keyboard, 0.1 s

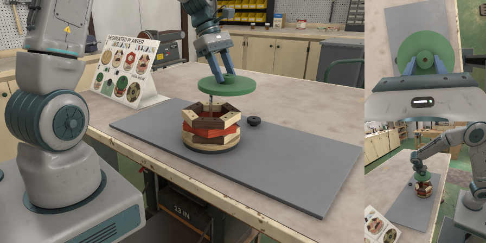R 116 208 765, 33 88 -33, -71 0 -71, 45. Base. Camera 426, -1 41 91, 100 4 0

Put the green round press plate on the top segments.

> a10 f1 w2 q1 x11
